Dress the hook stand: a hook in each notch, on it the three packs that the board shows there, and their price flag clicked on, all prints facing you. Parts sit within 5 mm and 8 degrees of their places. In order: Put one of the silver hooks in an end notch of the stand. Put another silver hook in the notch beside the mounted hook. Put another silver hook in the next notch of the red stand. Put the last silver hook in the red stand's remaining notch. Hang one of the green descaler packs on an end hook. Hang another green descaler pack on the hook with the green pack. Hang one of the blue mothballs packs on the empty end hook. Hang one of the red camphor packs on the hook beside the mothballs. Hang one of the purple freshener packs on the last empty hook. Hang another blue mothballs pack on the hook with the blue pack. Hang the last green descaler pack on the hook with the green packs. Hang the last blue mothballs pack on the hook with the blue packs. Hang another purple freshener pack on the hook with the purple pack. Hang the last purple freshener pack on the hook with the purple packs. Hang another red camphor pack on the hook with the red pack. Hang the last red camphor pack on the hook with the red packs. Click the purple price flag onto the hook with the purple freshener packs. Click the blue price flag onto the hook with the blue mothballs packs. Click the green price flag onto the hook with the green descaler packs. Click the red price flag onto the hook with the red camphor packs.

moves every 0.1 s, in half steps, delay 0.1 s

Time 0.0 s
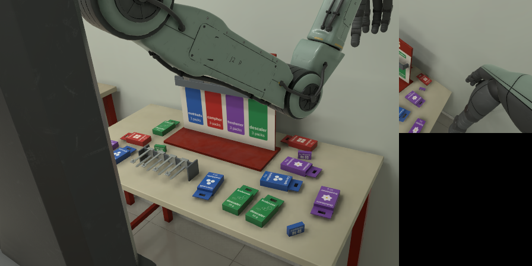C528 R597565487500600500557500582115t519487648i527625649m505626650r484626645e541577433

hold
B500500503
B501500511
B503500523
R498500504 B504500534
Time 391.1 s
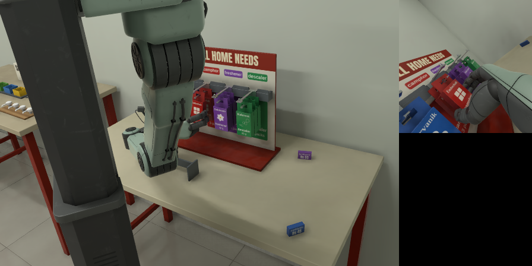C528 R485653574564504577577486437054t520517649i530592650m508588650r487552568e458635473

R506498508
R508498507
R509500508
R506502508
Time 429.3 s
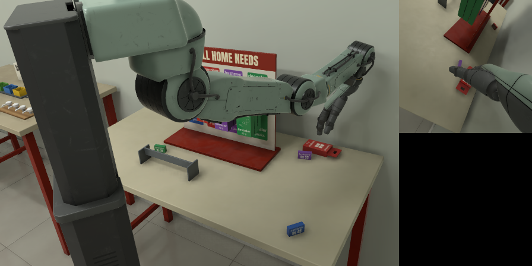C528 R615660536534589470431545557060t593573623i532645640m507658641r481606643e554601485

Rt435434514i499486506r504468447
Rt465467498r501496476
Rt489487497r500500492
Rt493501500i500499500m501498500r500500497
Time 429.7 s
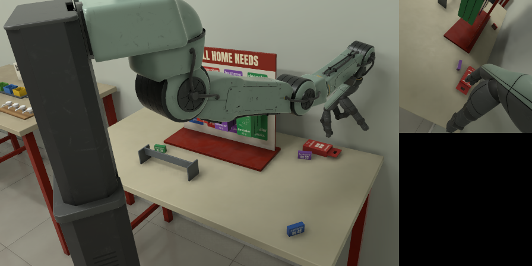C528 R615660536534589470431545557115t526490649i530624650m508626650r487548582e554601485

R497502502503506500500t494507501i500497500m501494500
R495504504506514501500t496511501i500495500m500491500
R492506506507522500500t499511500i501495499m500490500
R489508508508528501500t500509499i501496498m500490500
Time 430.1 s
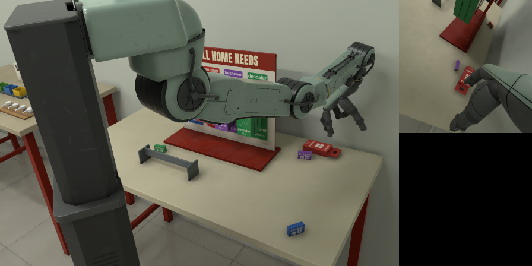C528 R614661537531590471436543563100t520498649i530614652m508618650r487548580e554604484

R487510510510530503500t500509500m500490500
R486510508511530502500t500509500i500496499m500489500
R486510508511530502500t500505500i500493500m500489500
R486508508511530502500t500503500i500491500m500495500
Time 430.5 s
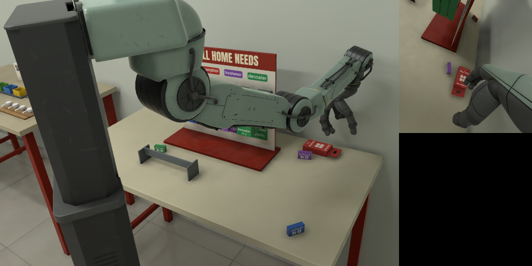C528 R610663539523593471452537580078t520509649i531609650m508605650r487548580e551612481

R487508510511530502500t500503500i500496500m500496500
R487512510510530503500i500496500
R488510507510530503500t500501500i500499500
R488508507511530502500t500506500i500496500m500496500r500500498
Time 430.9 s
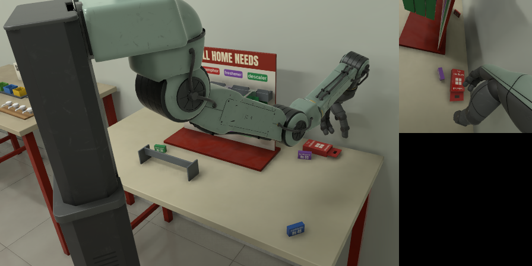C528 R607665541515595474472529591069t520512649i531602650m508599650r487548580e548620478

R489508508511528502500t500501500i500498500m500500499r500500499
R488510511511528502500t500503500i500498500m500499500
R487512512510530503500t500498500m500502500r500500501
R489512516510530503500
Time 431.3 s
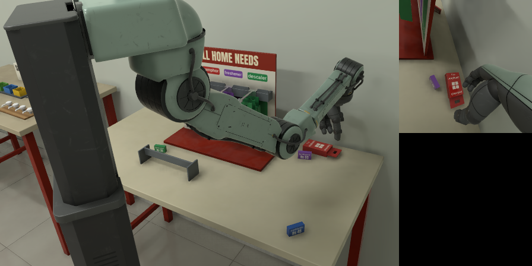C528 R604667544509598480494521598064t520515649i531599650m508598650r487548579e543628474

R491512514511530502500
R491514512511530502500
R491514512511530502500
R491512514510530500500
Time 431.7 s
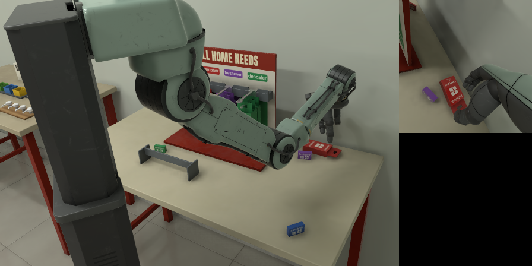C528 R602670547503599486517513598066t520514649i531599650m508599650r487548580e538634472

R491512514508530501500
R490512513510530503500
R490514513511530502500
R491514514511530502500
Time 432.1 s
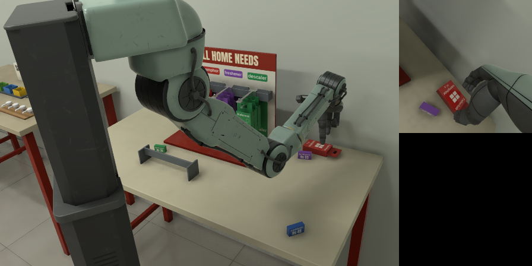C528 R600673551499600494539506592066t520514649i531599650m508599650r487548580e533640470

R489514516511530502500
R489512516510528500500
R493512510507522500500
R495508506506516501500
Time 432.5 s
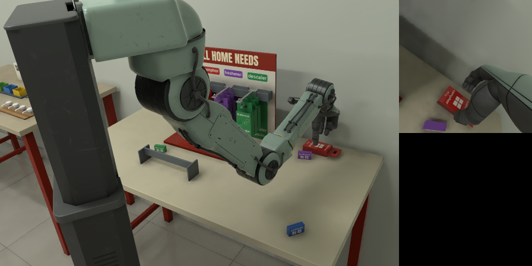C528 R597676554497600502559500581066t520514649i531599650m508599650r487548580e527644468

R497504502503508500500
hold
R500500500
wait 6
R500500500
R500504500
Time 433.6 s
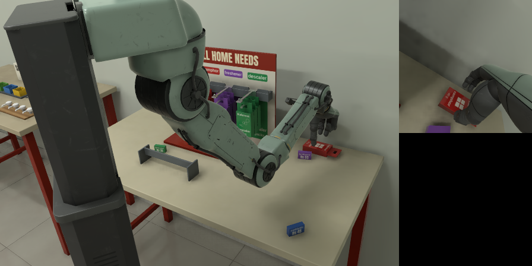C528 R597677555497600504563499578066t520514649i531599650m508599650r487548580e525646468

R503510500
R503512500
R502510499
R502510499
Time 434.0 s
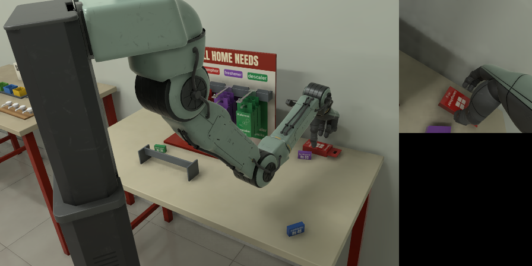C528 R597679555497600504563499578066t520514649i531599650m508599650r487548580e525646468

R502512499
R500512500
R500510500
R500510500
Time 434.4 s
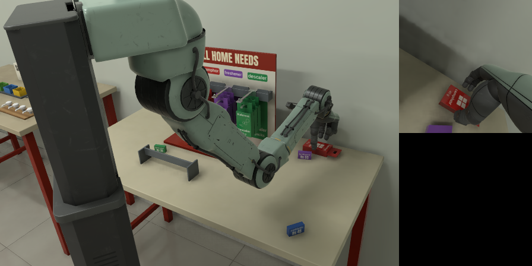C528 R597681555497600504563499578066t520514649i531599650m508599650r487548580e525646467

R502512499
R500512497
R499510498503500500500
R500510500
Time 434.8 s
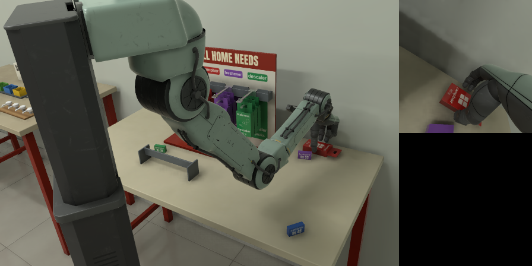C528 R598684555497600504563499578066t520514649i531599650m508599650r487548580e525647467

R500510500
R500510500
R500510500
R500510500
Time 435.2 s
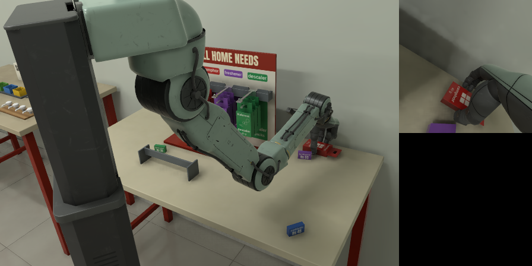C528 R598686555497600505563498578066t520514649i531599650m508599650r487548580e524647466

hold
hold
hold
Rt500504500i500496500m500496500
Rt500505500i500495500m500495500
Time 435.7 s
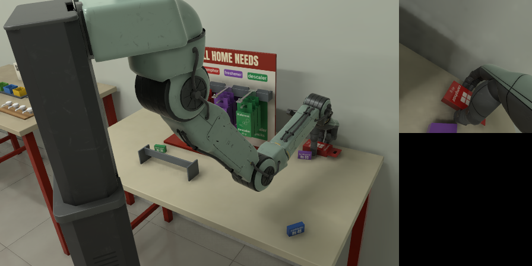C528 R598687555497600505563498578066t520514649i531599650m508599650r487548580e524647466

Ri500495500m500495500
Rt500504500i500495500m500495500
Rt500504500i500495500m500495500
Rt500499500i500499500m500500501
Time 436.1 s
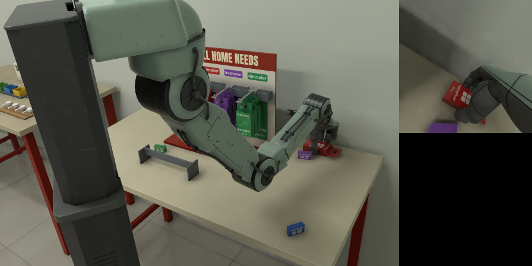C528 R598687555497600505563498578056t520518649i531593650m508593650r487548580e524647466

Rt500506499i500498499m500499499r500500499
Rt501512498i499495499m500496498r500500496
Rt501516498i499493499m500493498
Rr500500496
Rt501515498i500491499m500492499r500500497
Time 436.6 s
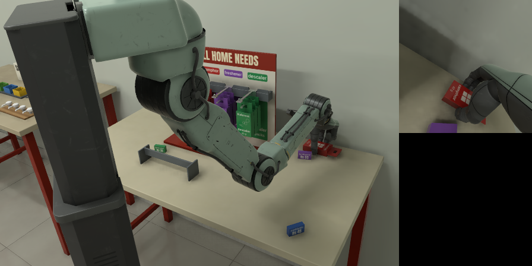C528 R598687555497600505563498578053t520520649i530592650m508592649r487548576e524647466

Rr500500497
Rr500501497
hold
Ri499492499r500501497
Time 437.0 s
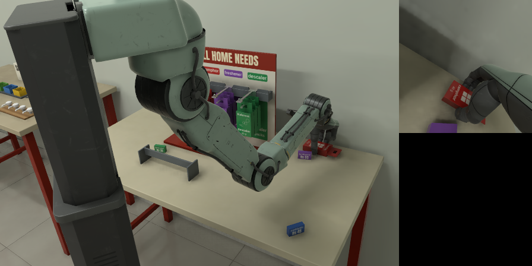C528 R598687555497600505563498578052t520520649i531591650m509592650r487549572e524647466

hold
R500494500r500501497e500492500
R500482500e500480500
R500466500e500466500
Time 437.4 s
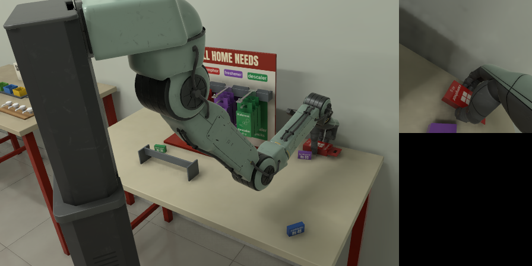C528 R598686555497600505563498578052t520520649i531591650m509592650r487550569e524647466

R500454500r500501499e501458502
R500452500e501458502
R499458498e500460500
R500470500e499464498
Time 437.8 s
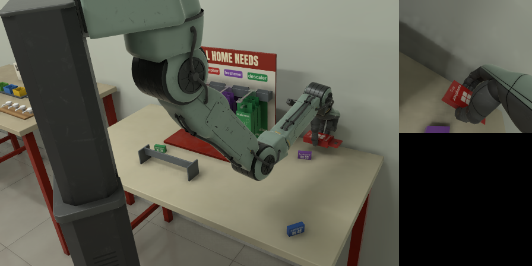C528 R598676555497600505563498578052t520520649i531591650m509592650r486551567e524639466

hold
hold
hold
hold
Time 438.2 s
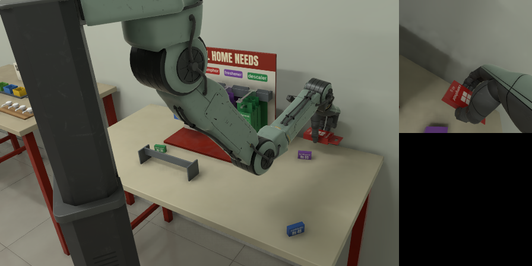C528 R598674555497600505563498578052t520520649i531591650m509592650r486551567e524634466

hold
R493502490502500496500
R482504479504500492500
R468502461505498486500
R459496448508496481500
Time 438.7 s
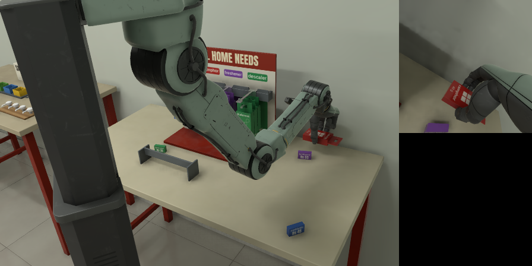C528 R596674553500600507563495578052t520520649i531591650m509592650r486551567e521637463

R453496443508494481500
R450494440506494481500
R445496439504494482500
R437498439502494483500
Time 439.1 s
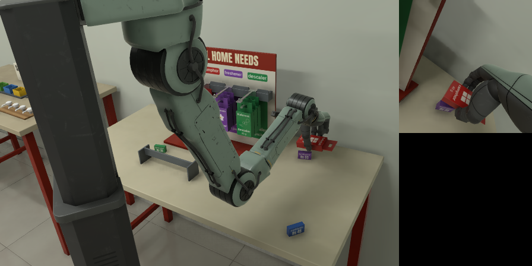C528 R586673541515598513558481579052t520520649i531591650m509592650r486551567e506648449

R432498446502492483500
R429498451501490484500
R424498455499488486500
R422496459498488487500
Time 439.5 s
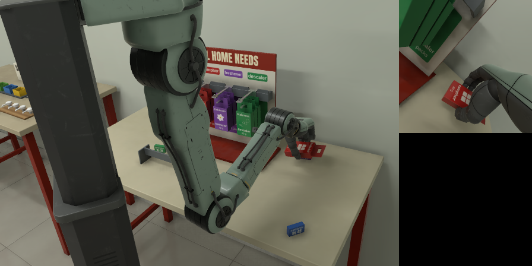C528 R572672529527595516550472582052t520520649i531591650m509592650r486551567e490653433

R419496465499486488500
R415496473497482490500
R411496481497480490500
R410494490497478490500
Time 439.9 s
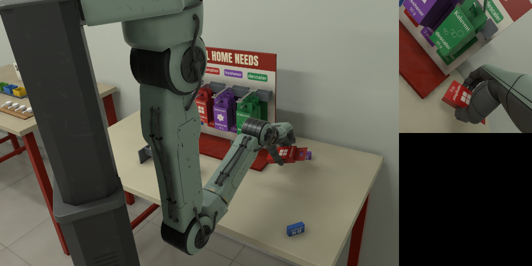C528 R554671521535592518537469587052t520520649i531591650m509592650r486551567e477654418

R410494497497476490500
R412494506498474491500
R414494512498474491500
R416492518500472490500
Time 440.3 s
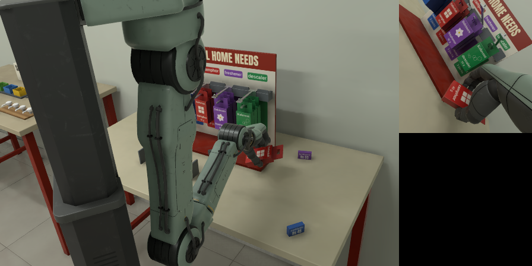C528 R535669521539589523518468593052t520520649i531591650m509592650r486551567e472653406

R418494524500470490500
R419494528500470487500
R421490531502472486500
R424486532505472486500
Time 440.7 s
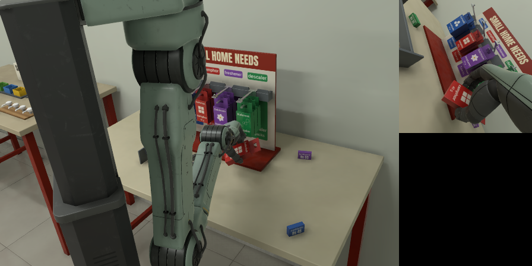C528 R516667526542585531495468594052t520520649i531591650m509592650r486551567e474652400

R427484532506470485500
R430482530508472484500
R434478532510474483500
R437474532510474483500
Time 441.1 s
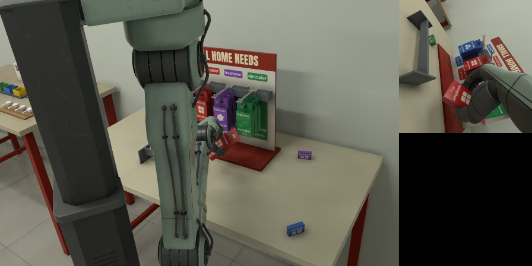C528 R500663533545578544472466590052t520520649i531591650m509592650r486551567e478652400

R443476530510476480500
R448478527512478479500
R454480525512480479500
R461484524512482476500
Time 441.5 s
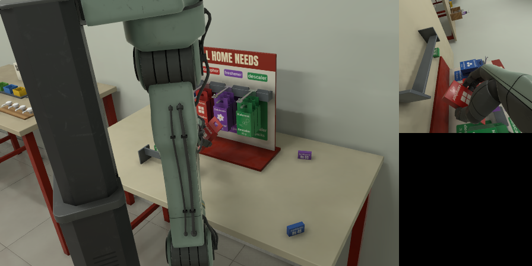C528 R488657540548567557451466580052t520520649i531591650m509592650r486551567e482652402

R468490524514482475500
R477494522512486473500
R484494522511488472500
R488492521511490472500
